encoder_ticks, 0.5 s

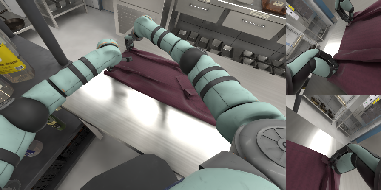R joints 79 39 -50 43 84 -61 19, 747 -238 16, 0 0 -100, 97 26 0, 0, tips 11 40 100, 17 47 104, 3 47 103. L joints 84 6 -56 59 57 -97 99, 623 -89 14, 0 0 -100, -100 -8 0, 0, tips 13 -42 100, 19 -46 103, 4 -46 102. Torso joints 178. Base. Head -24 46. Camera 173 -34 461, 47 -28 -84, -40 -91 9
2946,2488,1481,2542,3005,1351,2265,0,11,40,100,17,47,104,3,47,103,3003,2116,1409,2719,2696,939,3175,0,13,-42,100,19,-46,103,4,-46,102,178,0,0,2048,1774,2572

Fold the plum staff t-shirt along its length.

2944,2494,1480,2554,3004,1345,2274,0,17,63,87,16,27,94,4,39,100,2999,2118,1409,2727,2696,935,3180,0,13,-36,105,18,-46,105,4,-45,105,177,0,0,2048,1776,2572
